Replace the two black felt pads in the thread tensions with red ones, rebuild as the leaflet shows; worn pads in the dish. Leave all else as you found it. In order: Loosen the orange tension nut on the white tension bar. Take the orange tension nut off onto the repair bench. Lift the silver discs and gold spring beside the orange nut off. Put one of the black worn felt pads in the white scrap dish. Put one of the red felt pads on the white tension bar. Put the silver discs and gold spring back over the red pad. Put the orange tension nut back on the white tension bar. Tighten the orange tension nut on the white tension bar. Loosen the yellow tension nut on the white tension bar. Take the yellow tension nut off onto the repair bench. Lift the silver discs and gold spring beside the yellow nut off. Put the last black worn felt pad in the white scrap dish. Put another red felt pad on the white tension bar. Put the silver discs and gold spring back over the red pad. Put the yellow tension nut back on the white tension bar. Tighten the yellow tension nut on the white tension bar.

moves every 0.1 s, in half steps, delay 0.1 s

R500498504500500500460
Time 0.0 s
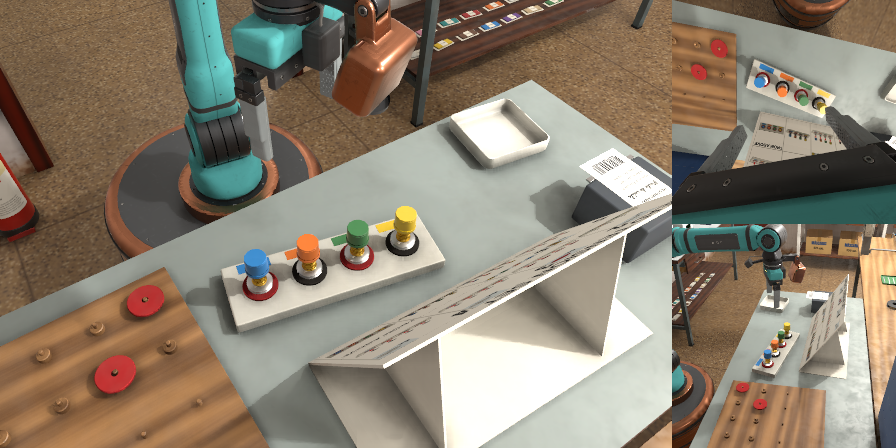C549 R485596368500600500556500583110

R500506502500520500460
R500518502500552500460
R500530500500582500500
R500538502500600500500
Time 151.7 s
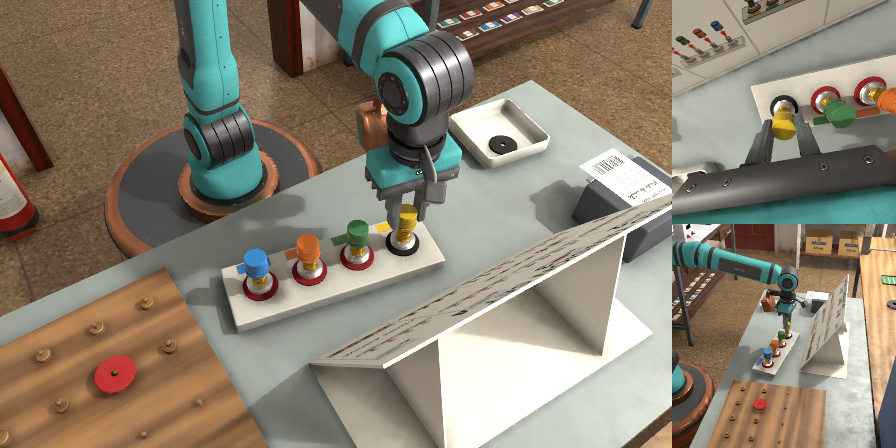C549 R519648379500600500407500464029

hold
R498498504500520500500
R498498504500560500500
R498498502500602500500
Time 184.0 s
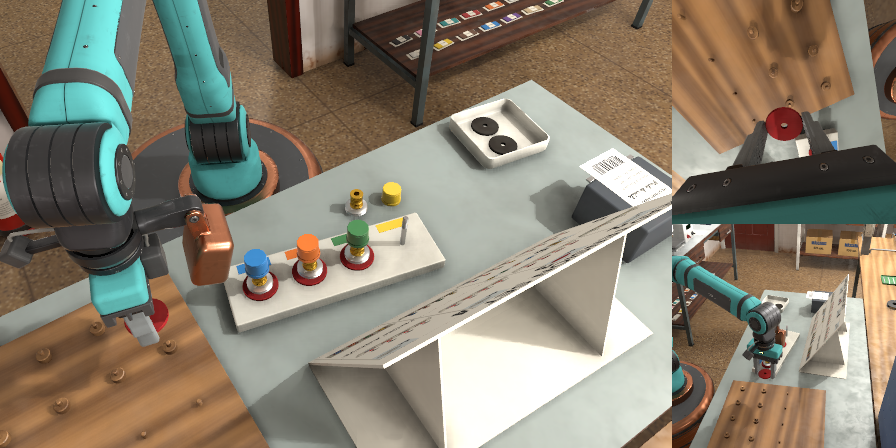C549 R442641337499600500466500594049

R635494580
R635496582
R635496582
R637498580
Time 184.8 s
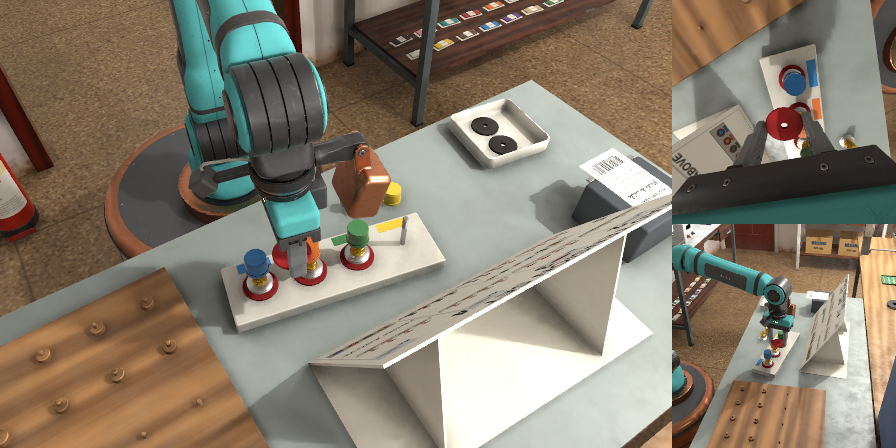C549 R483641359499600500466500594049

R639496580
R637494578
R632496574
R616504564
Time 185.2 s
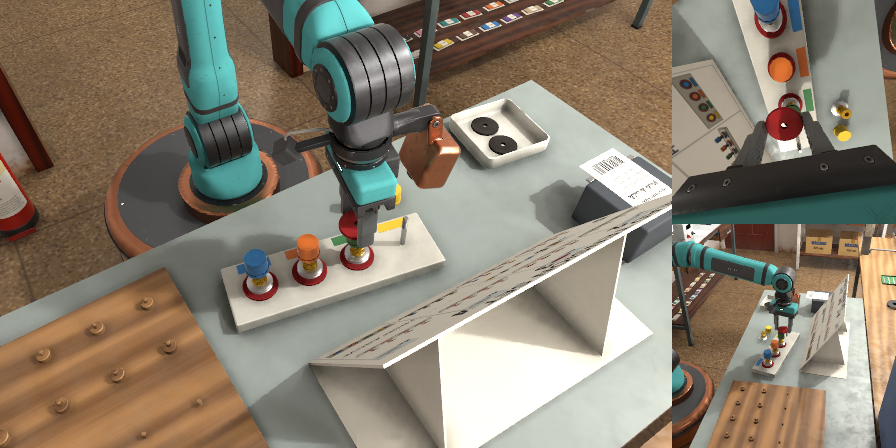C549 R507640372499600500466500594049

R594516553
R561520534
R533522519
R512516508
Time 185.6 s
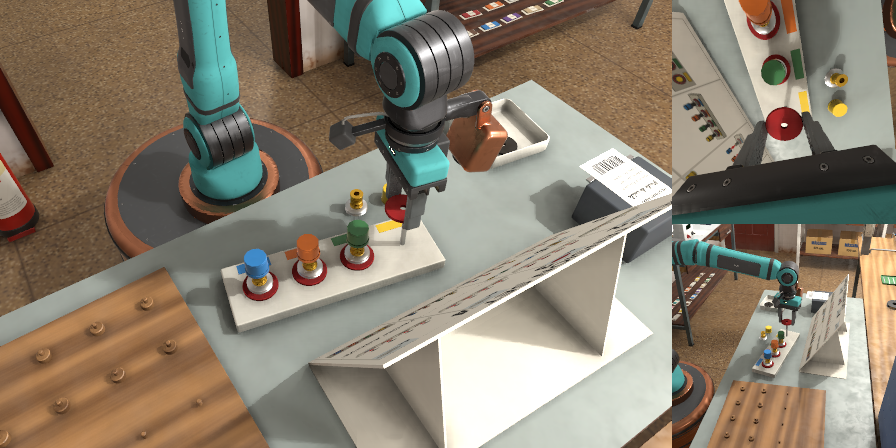C549 R519643378500600500466500594049

R504510504
R500504504
hold
hold
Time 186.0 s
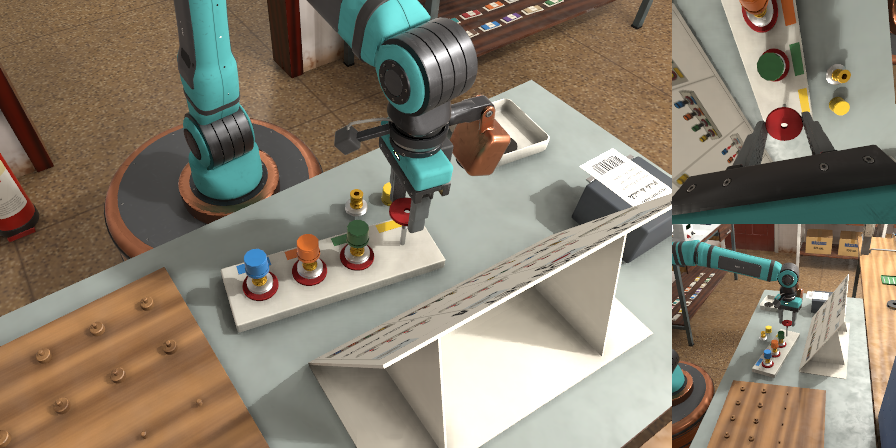C549 R519645378500600500466500594049

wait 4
R498502502
R498506502
R498510502
R498510504
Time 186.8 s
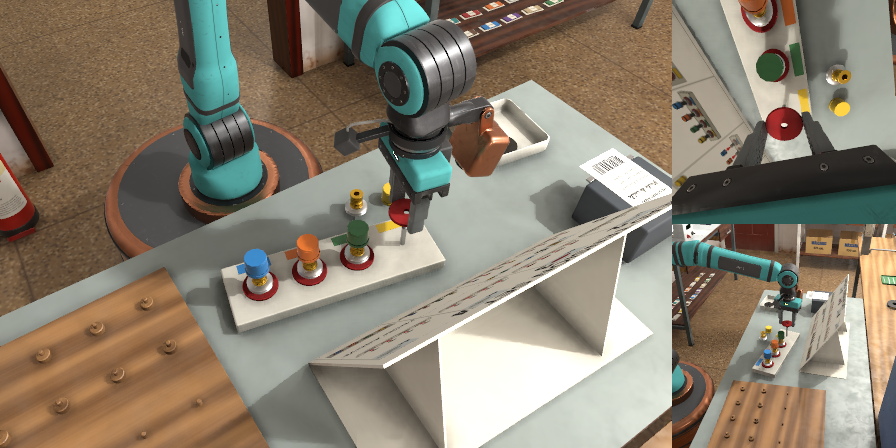C549 R519645378500600500466500594049

R498512504
R498512504
hold
R500506502
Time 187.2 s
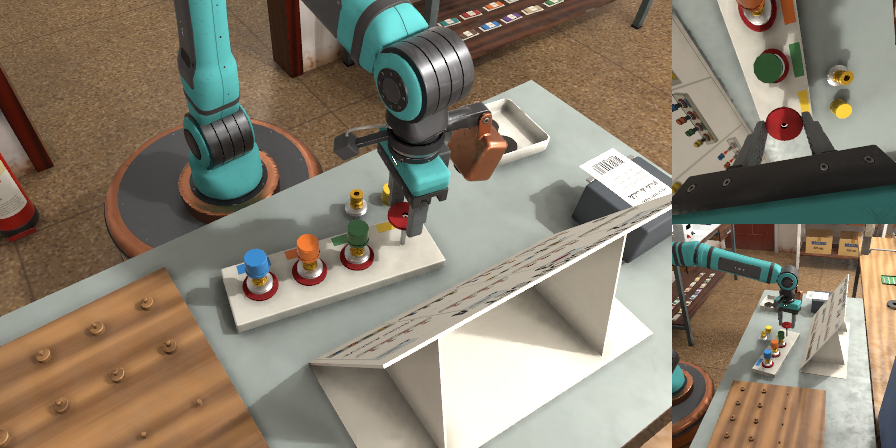C549 R519648379500600500466500594049

hold
hold
hold
hold
R498520504
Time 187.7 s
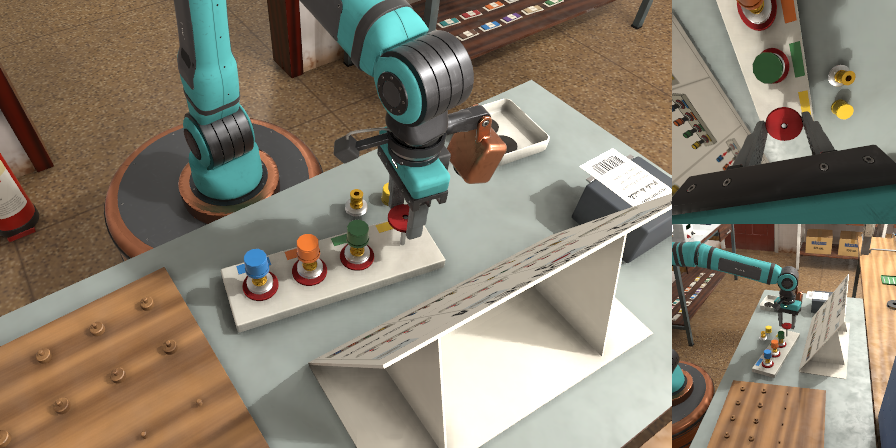C549 R519648379500600500466500594049

R500544504
R500564506
R500570504
R498556504
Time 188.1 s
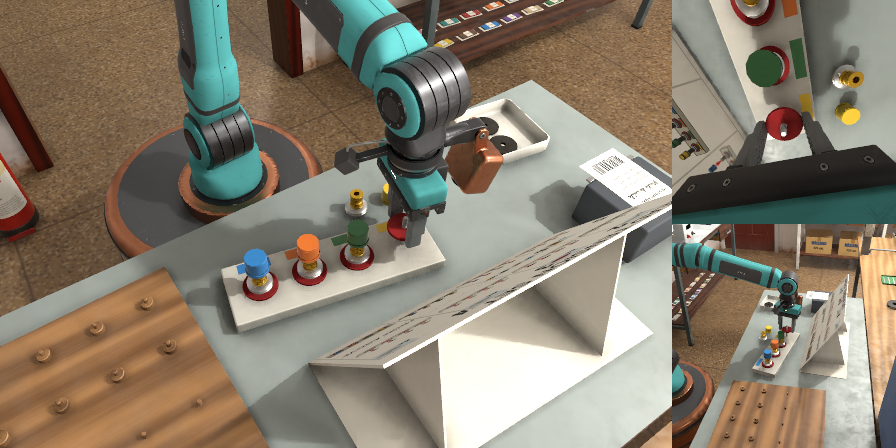C549 R519655379500600500466500594049

R500540504
R500524504
R500512504500500500515
R500504504500500500513
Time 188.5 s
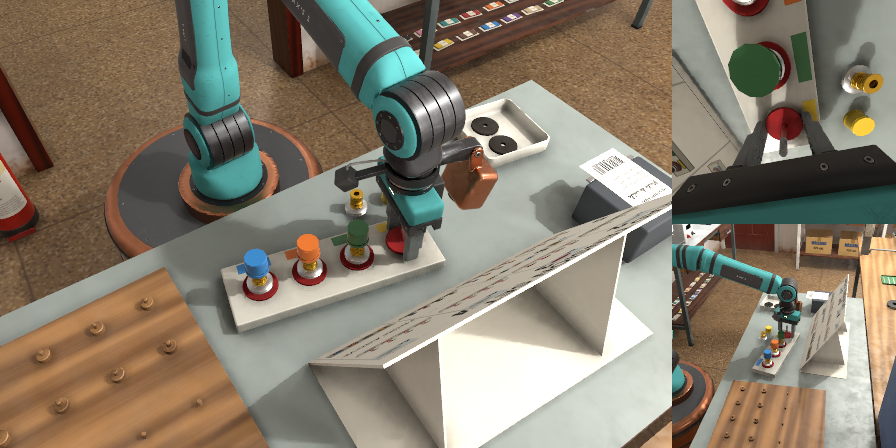C549 R519661379500600500466500594049

R500502502
hold
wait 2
R498478502
R498452502
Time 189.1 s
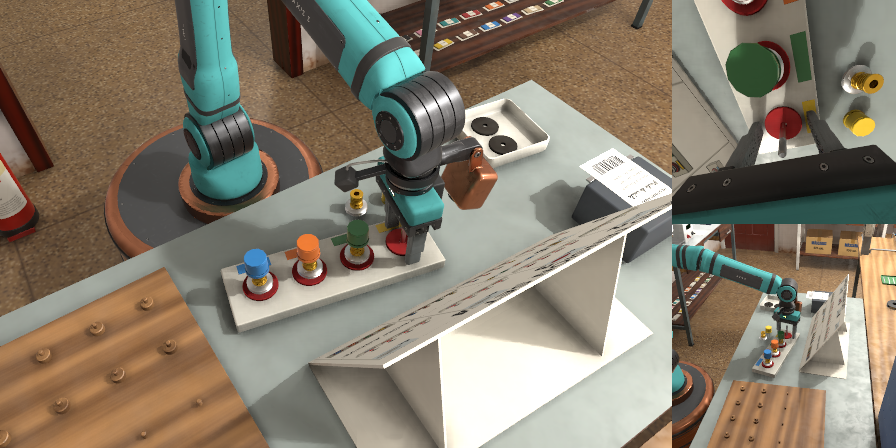C549 R519661379500600500466500594062

R498418502
R496398508500500500484
R479404533
R458424559500500500500
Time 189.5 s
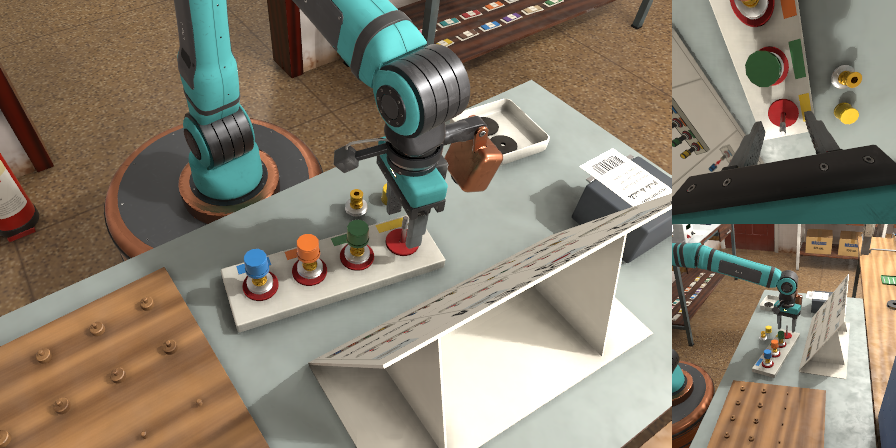C549 R518649380500600500466500594046

R437454588
R427480602
R429516600
R439546588
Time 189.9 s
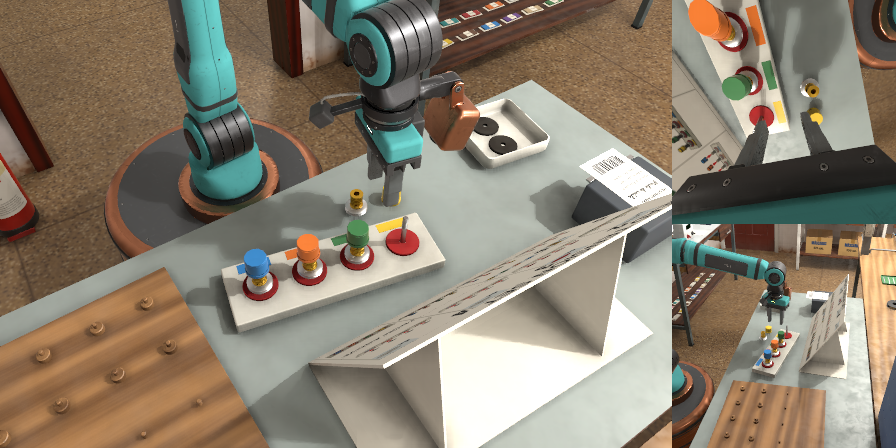C549 R509644393500600500466500594046

R458560561
R475558537
R491540516
R496522506
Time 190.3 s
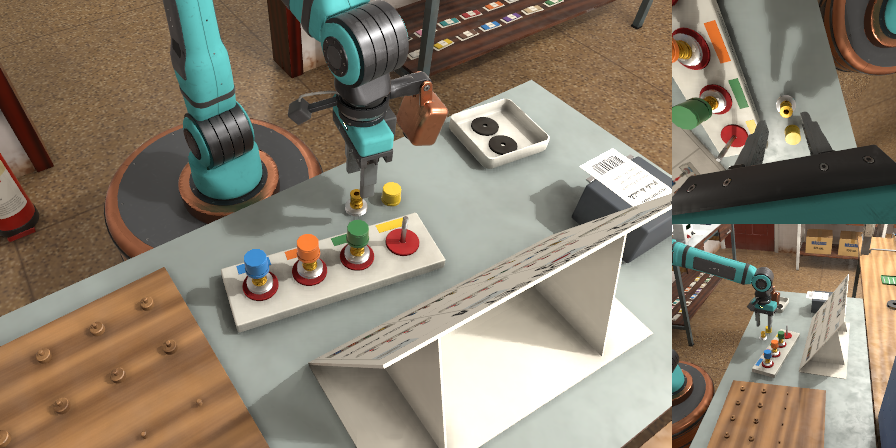C549 R504653400500600500466500594046

hold
hold
hold
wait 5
R496520502
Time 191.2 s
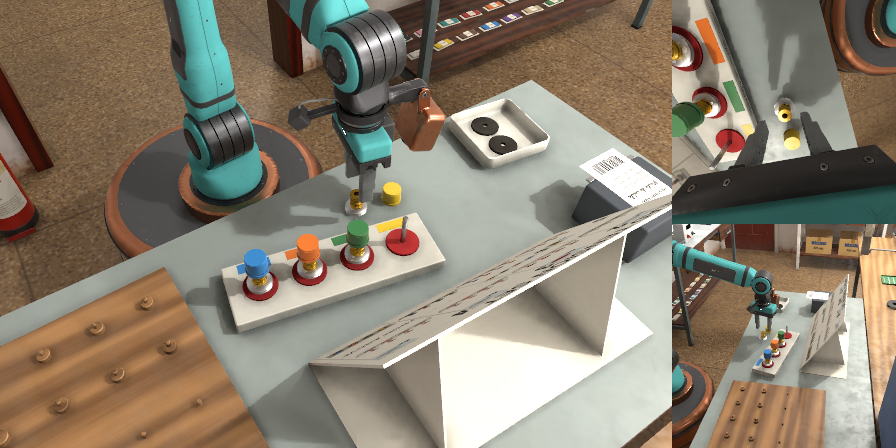C549 R504654401500600500466500594046

R494542504
R494560504
R496566504
R498554502
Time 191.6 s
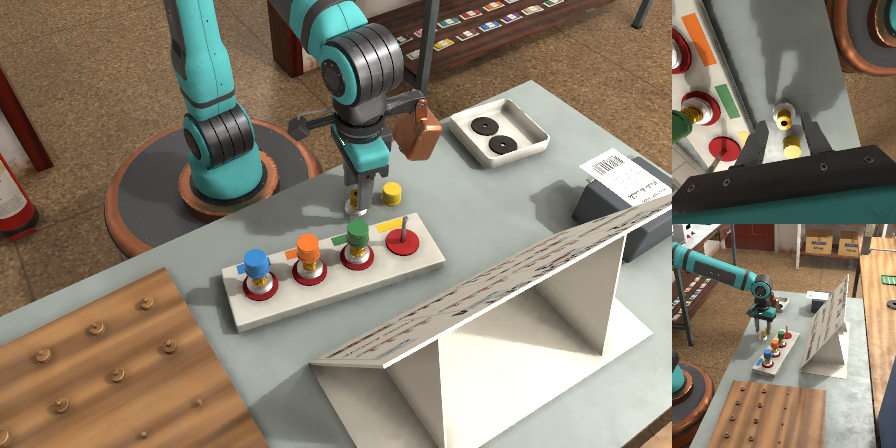C549 R503661401500600500466500594046

R498540502
R498524502
hold
R500506502
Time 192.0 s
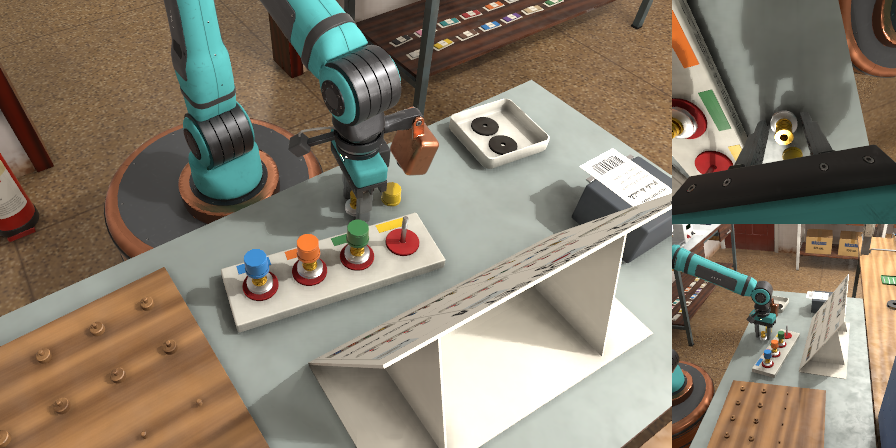C549 R503667401500600500466500594046

hold
R500500502500500500460
R500500502500500500460
R498500504500500500466
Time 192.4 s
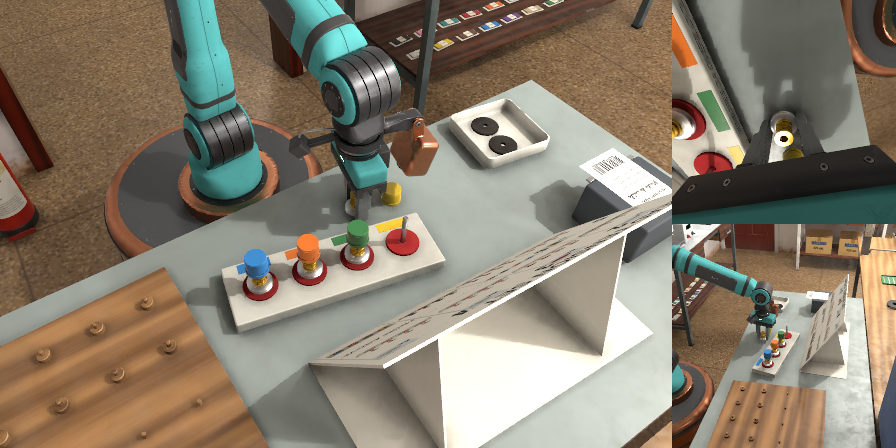C549 R503667401500600500466500594034

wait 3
R500474502
R500442502
R500398502
R504368498
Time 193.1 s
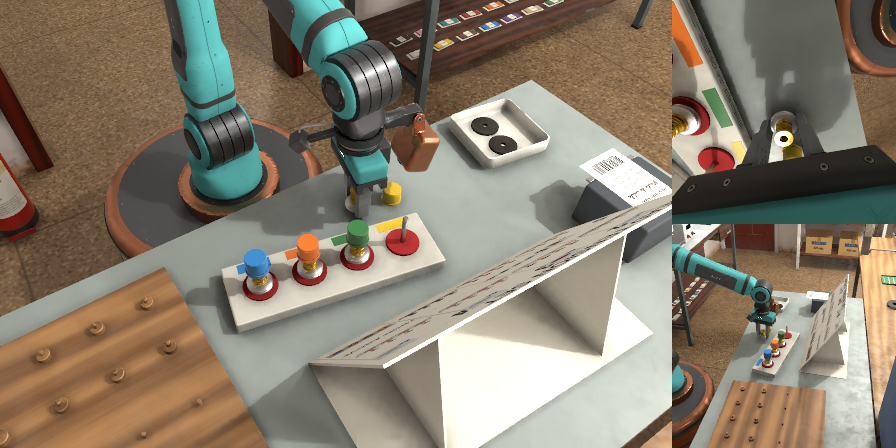C549 R503663401500600500466500594034

R519366475
R538384447
R563424414
R577462393
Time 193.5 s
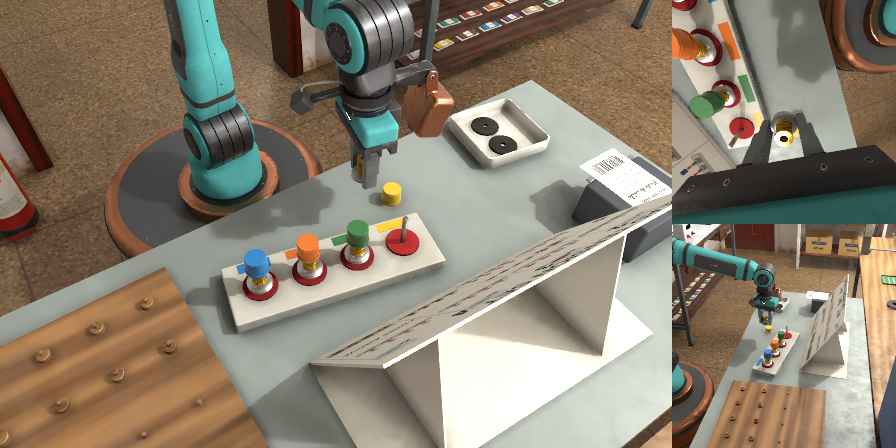C549 R507643395500600500466500594034

R577494393
R565512410
R544518441
R523518469
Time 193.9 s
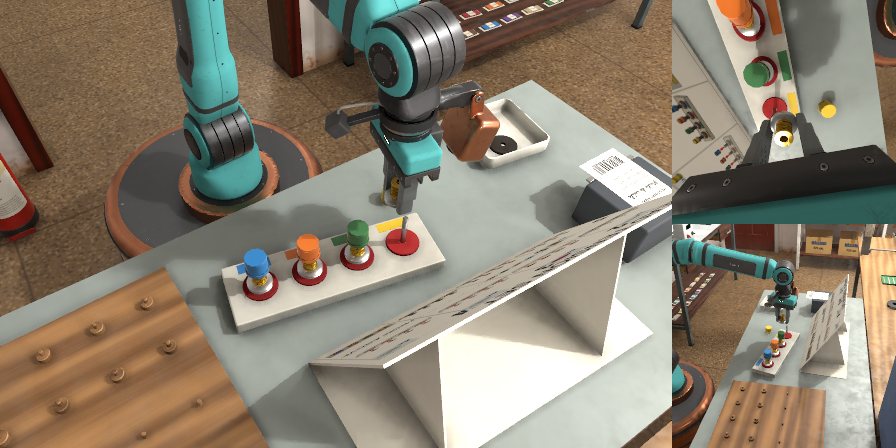C549 R517643381500600501466499594034

R510512490
R502508500
hold
hold
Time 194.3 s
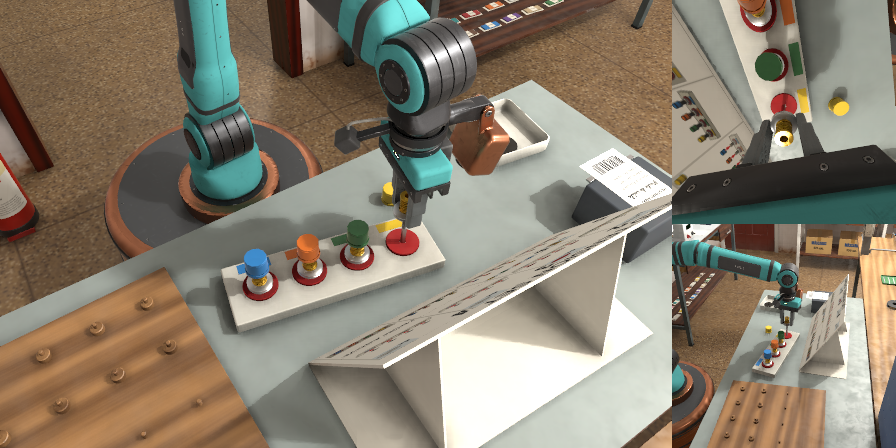C549 R519645379500600500466500594034

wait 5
R500498502
R500502500
R500506500
R498508502
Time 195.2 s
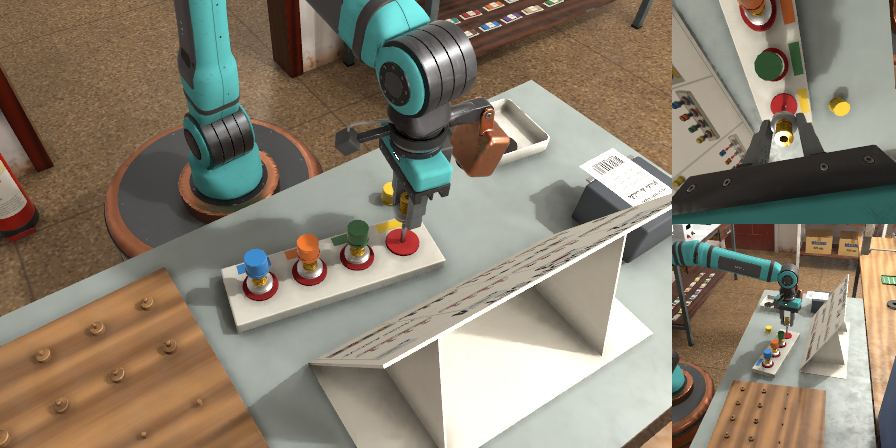C549 R519646379500600500466500594034

R498510502
R500510504
hold
hold
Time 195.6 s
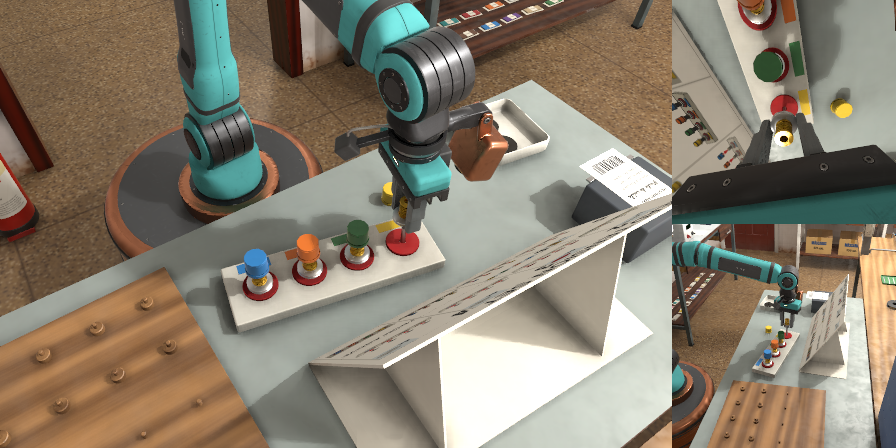C549 R519648379500600500466500594034

hold
hold
R498518502
R498538502
R498556502
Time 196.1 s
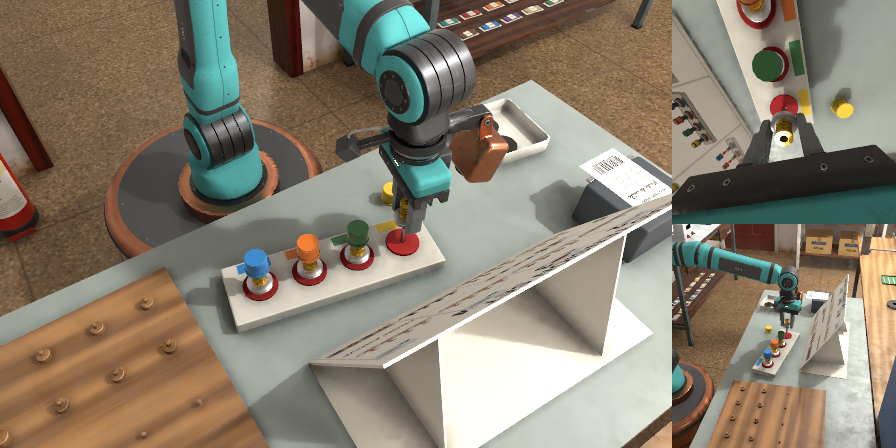C549 R519648379500600500466500594034

R500560502
R498550502
R500536502
R498520502
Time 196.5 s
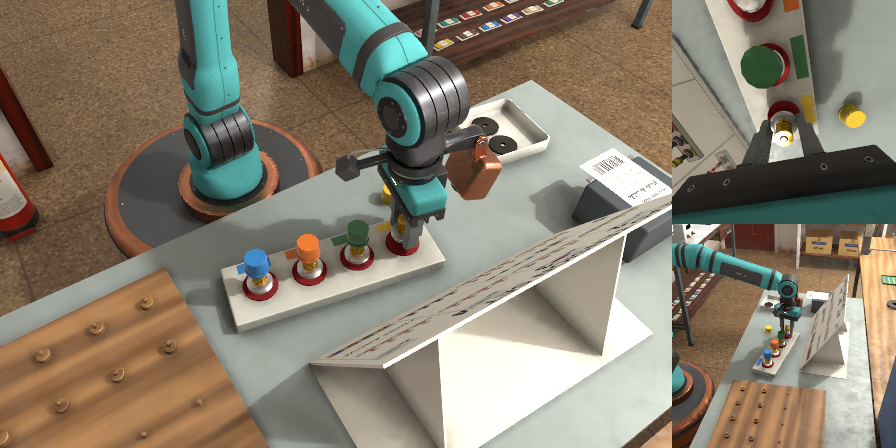C549 R519658379500600500466500594034

R500510502500500500514
R500504502500500500512
hold
hold
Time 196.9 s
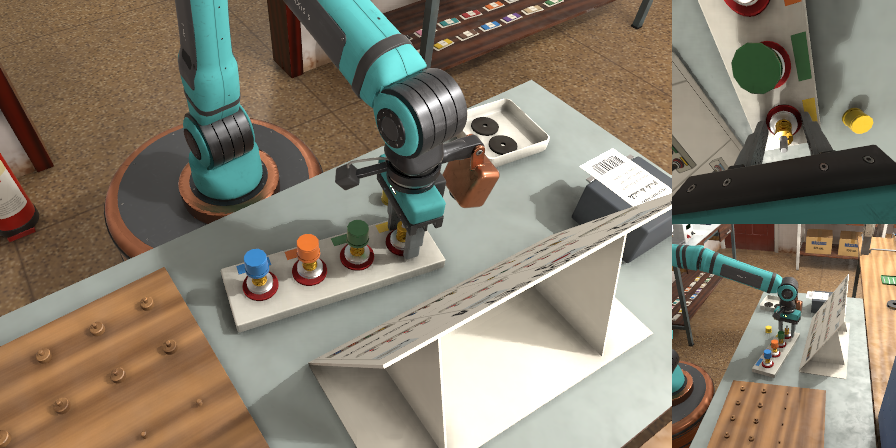C549 R519660379500600500466500594046

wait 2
R498480502
R498458502
R500426502
R500406506500496500503
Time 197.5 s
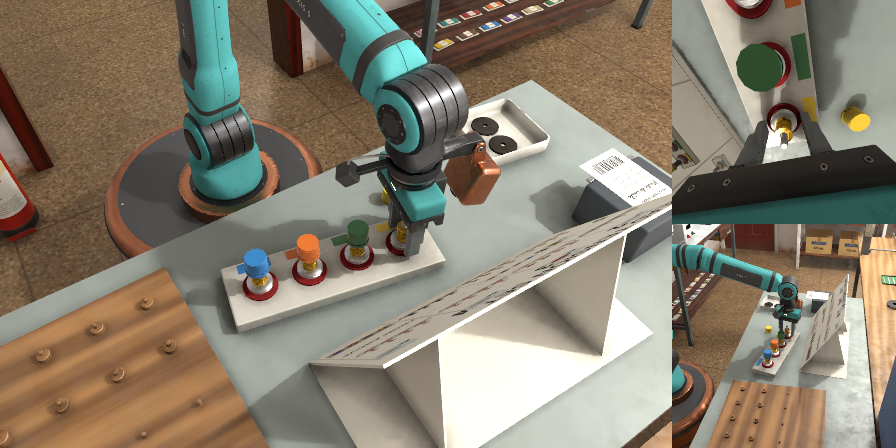C549 R519656379500600500466500594046

R499412524500482500500
R495428546500464500495
R492454576500438500500
R489474600500416500500
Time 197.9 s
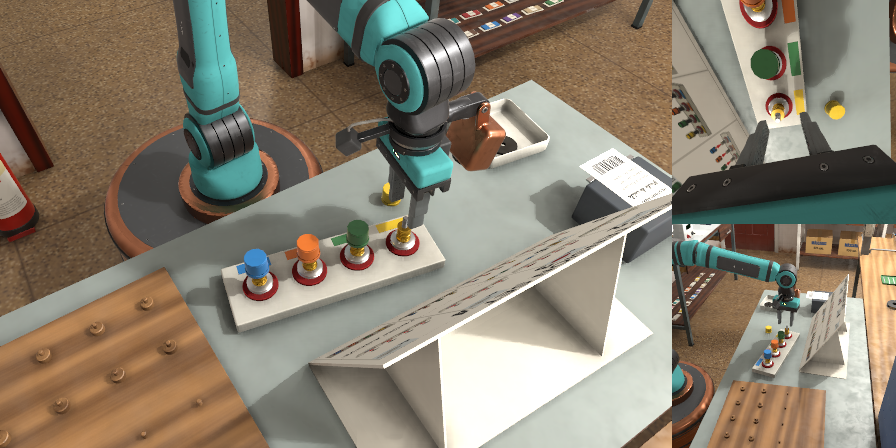C549 R519645382500600500457500590044

R490490614500400500500
R490506618500398500500
R493534600500416500500
R492560576500440500500
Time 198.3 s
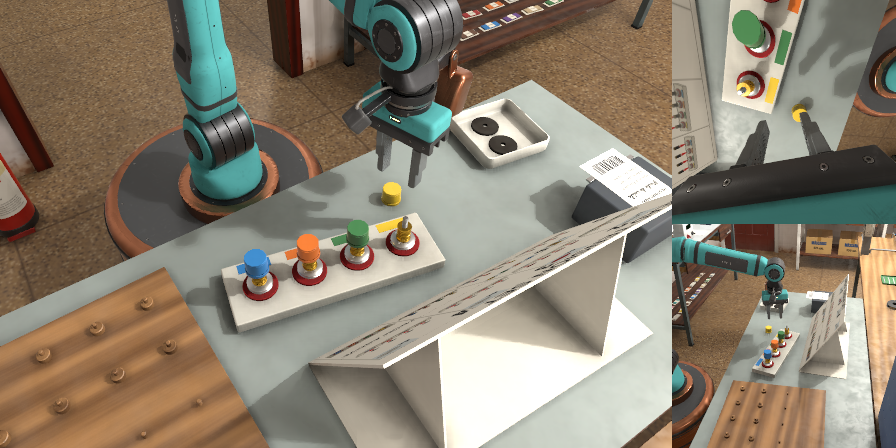C549 R518644398500600500419500559044

R495572546
R499568526502484500500
R500546512
hold
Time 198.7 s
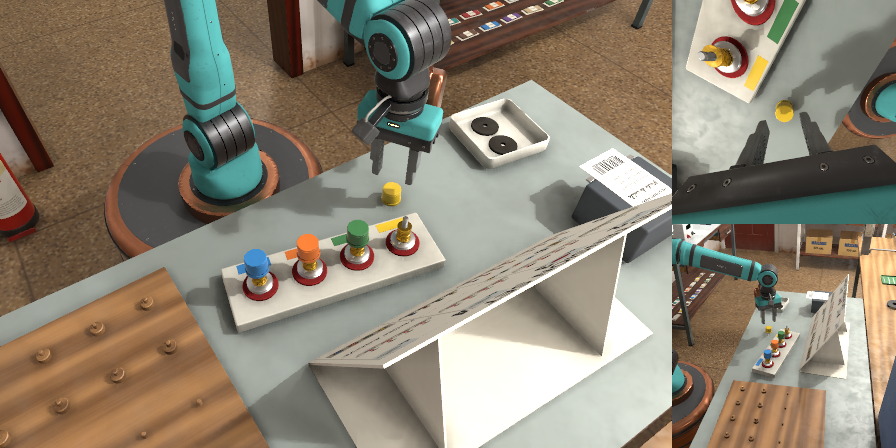C549 R517654406500600500409500542044

hold
R498502502
hold
hold
